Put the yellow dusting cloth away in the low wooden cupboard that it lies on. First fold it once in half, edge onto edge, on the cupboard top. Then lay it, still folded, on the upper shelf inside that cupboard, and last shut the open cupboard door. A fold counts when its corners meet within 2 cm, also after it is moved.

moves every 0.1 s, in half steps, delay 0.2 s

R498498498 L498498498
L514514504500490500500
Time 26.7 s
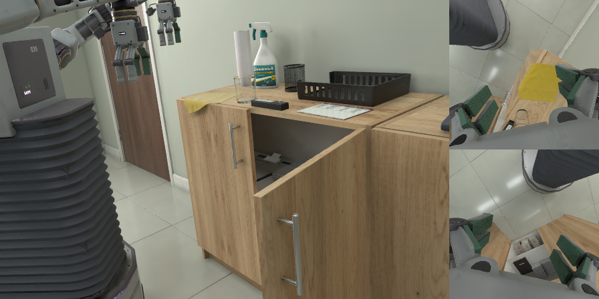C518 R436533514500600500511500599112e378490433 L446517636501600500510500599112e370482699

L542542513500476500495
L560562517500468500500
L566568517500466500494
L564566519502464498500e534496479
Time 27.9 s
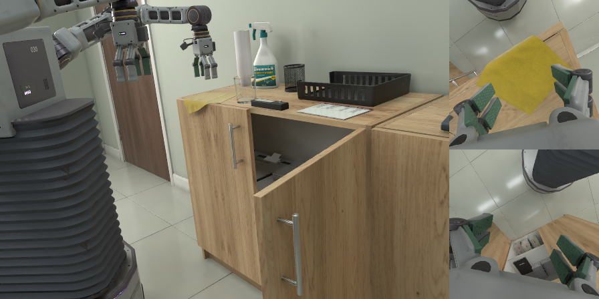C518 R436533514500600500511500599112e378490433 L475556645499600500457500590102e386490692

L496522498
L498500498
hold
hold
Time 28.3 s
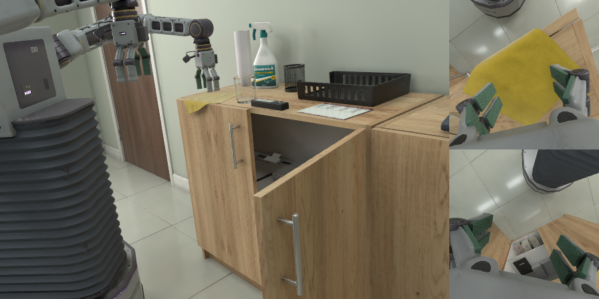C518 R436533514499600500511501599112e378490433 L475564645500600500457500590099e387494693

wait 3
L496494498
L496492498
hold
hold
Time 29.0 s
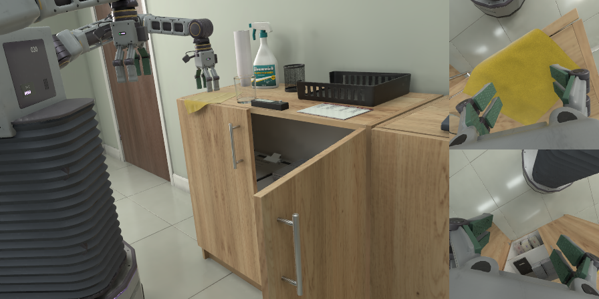C518 R436533514499600500511501599112e378490433 L475563645500600500457500590099e387494693

L498496498
hold
L498504498
L496518498
L496528500
L498526500
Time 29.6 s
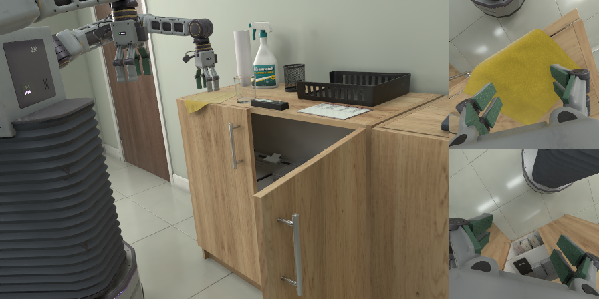C518 R436533514499600500511500599112e378490433 L475564645500600500457500590099e387494693

L498520498
L496518498
L496514500
L498504500
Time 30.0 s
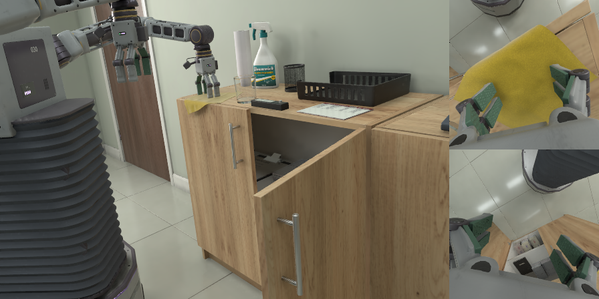C518 R436533514499600500511500599112e378490433 L475571645500600500457500590099e388496693

hold
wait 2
L498502498
L498506498
L498508500
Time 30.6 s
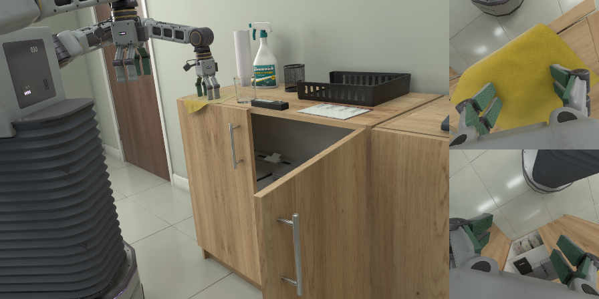C518 R436533514499600500511500599112e378490433 L475572645500600500457500590099e388497693

hold
hold
L498504504500496500500
L498502510500490500500
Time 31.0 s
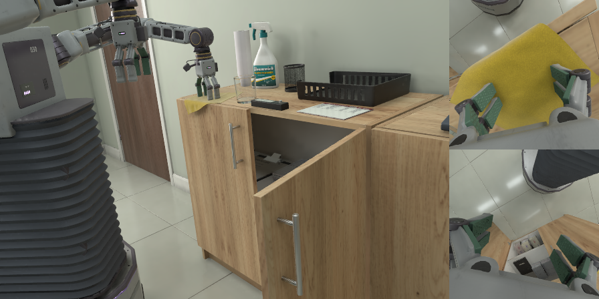C518 R436533514500600500511500599112e378490433 L475572645500600500457500590100e388497693

L498502518502482502500e500516504
L497502524502476502500
L497502528500474500500
L497502528500476500500
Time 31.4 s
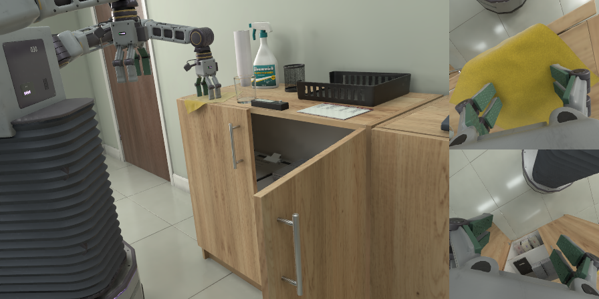C518 R436533514499600500511500599112e378490433 L475572647500600500449500586100e387498694

L497502526502476500500
L499502526502474500500
L499502528500474502500
R498498506502500498495 L497502528500474502500
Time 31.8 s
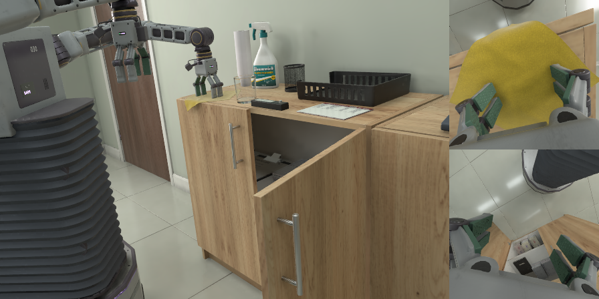C518 R436533514499600500511500599112e378490433 L475572652501600500435501576100e385500696

R501502544510504496500 L497502526502474500500
R502508586520510492489 L497502526502476500500
R504510608524512491500 L498502522500480502500
R504510610526512489495e531506531 L498498516500486502500
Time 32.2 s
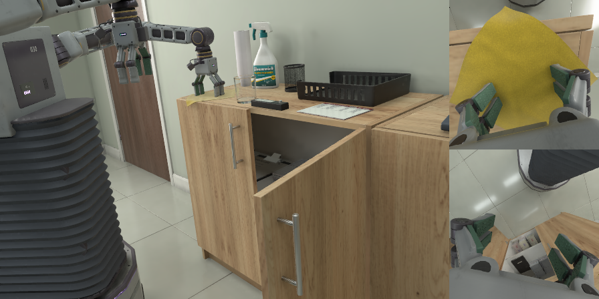C518 R436534520502600505513495599105e379491434 L475572657501600500422501562099e383501697

R504510610526512489500e531506533 L494482510500492500500e498492500
R504510610526512489494e533508535 L490462510500496496490e486488506
R502510610528512489500e533512537 L478442516492498486494
R502510608528512489494e533512539 L465434525487498476488
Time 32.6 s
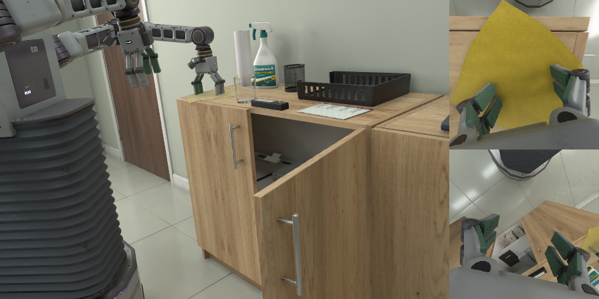C518 R438537547511596524521474594091e388492443 L475569661502600499417502555099e380500699

R500510606526510491500e533514541 L457446531483496472500
R502508602524510491495e533512545 L459464531483496472491
R504512596524510491500e531514545 L461480529483498474500
R504510594524510491500 L461484527483498474500
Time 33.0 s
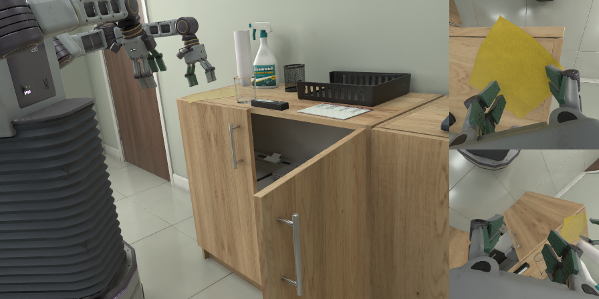C518 R438540570520590540526456586080e395494452 L467558667521597488418524552081e360508709

R504510598526510489494 L457488531483498472495
R504510604526512489500 L455488535483498470500e394556508
R502512608526512489495 L455486537483498470495
R504512610526512489500 L455486535481496470500
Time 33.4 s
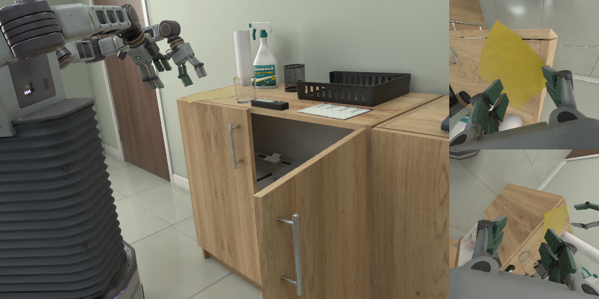C518 R439542589528581551529442576074e399496459 L459556673539589478424545547076e344519712

R504518602528512489495 L455488533481496468494
R506524592528512489500 L455494531481498468500
R508538572526512489496 L461504527481498468496e415564464
R511552554524512489500 L467520523481498470500e425568458
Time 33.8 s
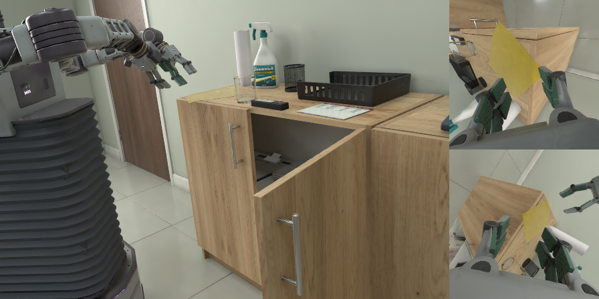C518 R440547614540566564530425559064e407503477 L449554682562571467438570536065e315534708

R513566536524512489497 L472538517481498470495e435568453
R513574524526512489500 L474550511481498468500e441566447
R510560514520508492500 L482544506485498474500e459546459
R504528506510504496500 L490520502
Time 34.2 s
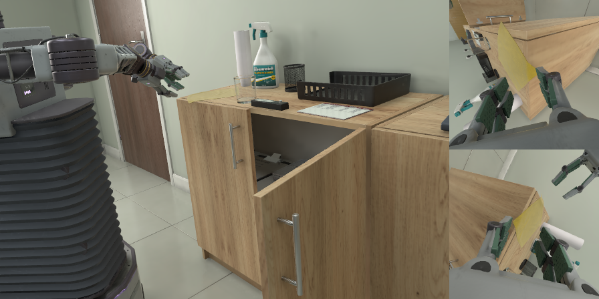C518 R443558623549553569529415545057e409515483 L443561686575553460454585525056e303545701

hold
R498498498 L498496500
hold
hold
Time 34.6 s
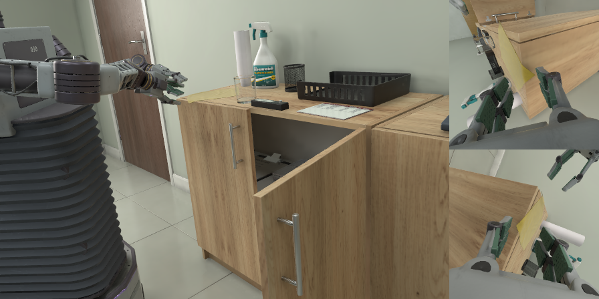C518 R444564625552547571528412538057e408527483 L442565687579544458462590521056e297551695

hold
R498494496
hold
hold
hold
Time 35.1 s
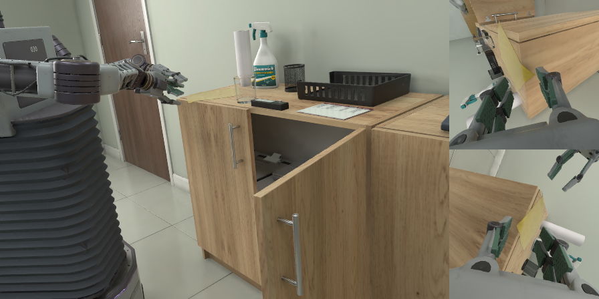C518 R444564624552547571528412538057e408527483 L442565687579544458461590521056e297551695

R506510510 L510508494
R516524522500500500497 L524520493500500500497
R519530530 L532522491500500500497
R519524528 L530518491
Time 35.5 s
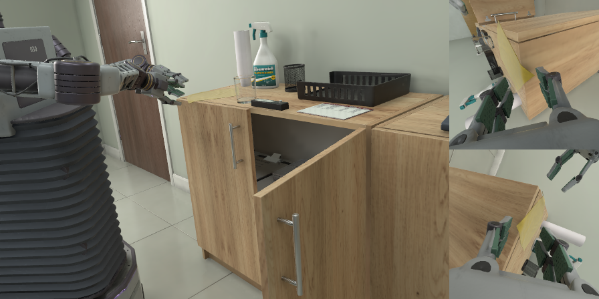C518 R445566626552547571528412538057e408527484 L443567686579544458461590521055e298550695

R517514524 L526512487
R516506522 L524506487
R515504524 L522504484e528500511
R516504520500502500471 L522502486500500500471
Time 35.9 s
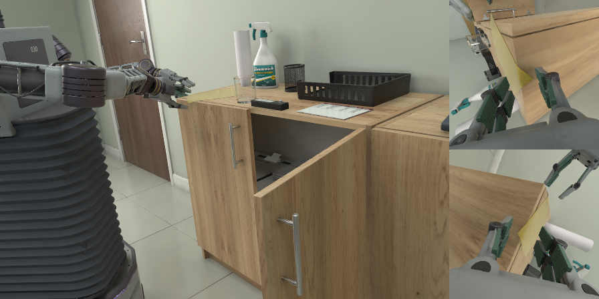C518 R449571632552547571528412538054e408531491 L450571684579544457461590521053e304549699

R508500512 L512498490
R500494502 L502496494
hold
L498494498
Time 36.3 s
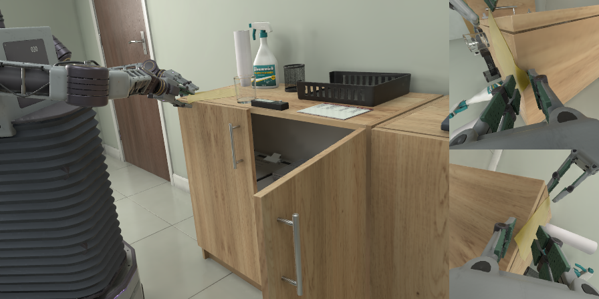C518 R452572636552547571528412538025e408531496 L454572682579544457461590521024e308549701

hold
R498496500500500498489 L498496500500500498489
L498496498
L498494498
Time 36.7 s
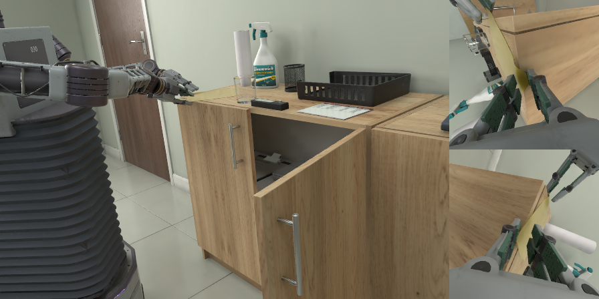C518 R452572636552547571528412538025e408531496 L454572682579544457461590521024e308549701

R498496498
hold
hold
hold
hold
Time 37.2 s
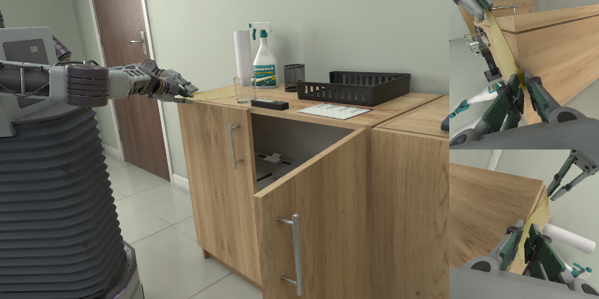C518 R452572636553547571528412538014e408531496 L454572682579543457462590521013e308549701

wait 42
R498496498502500500487 L498496498500500500494
L498496498500500500494
R498496498500500500500 L498496498500500500495
hold
hold
hold
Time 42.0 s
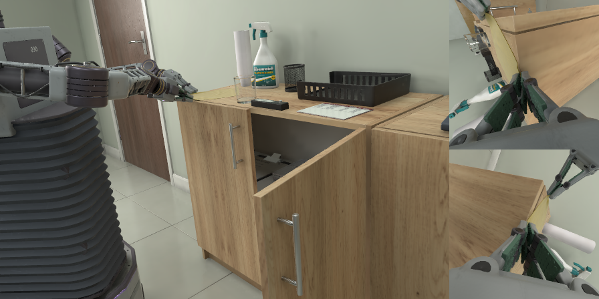C518 R452571636553547571528412538002e408531496 L454572682579543457462590520002e308549701

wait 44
R498484500500500502500 L500484498502500502500
R500462500500500504500 L502462498500500508500
R502438502500498508500e508444504 L504436498500500514500
R504418502500498512500e510424508 L504416498500500520500e535458527
